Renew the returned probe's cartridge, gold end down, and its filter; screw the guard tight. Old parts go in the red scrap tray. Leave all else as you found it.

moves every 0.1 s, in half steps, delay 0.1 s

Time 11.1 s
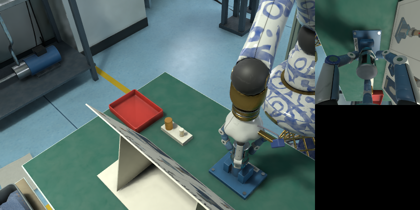C544 R533667375501600500400501491047t500469646i527515647m473516646e569568437

R500498500500614500500
R500498500500616500500
R500500500501618502500
R499500498501616502500
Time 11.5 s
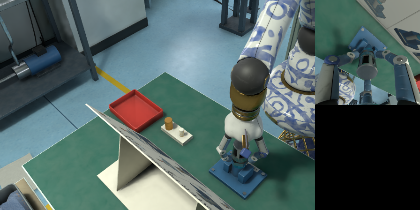C544 R534667374501600499430501571047t500468646i527515647m473516646e573567434

R499500498500610500500
R500500500500604500500i499500500
R500500500500576500500t500505500i495498500m505497500
R500500500500536500500t500510500m508495500
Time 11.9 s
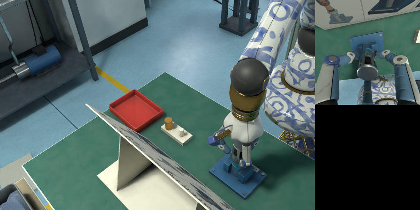C544 R533667373500600499502501600047t500468646i527516647m473516646e576567431

Rt500506500i496497500m504498500
Rt500504500i496497500m499500500
Rt500503499i494496498m506496498
Rt500511496i485491493m517490493
Rt500515494i481489490m522487490
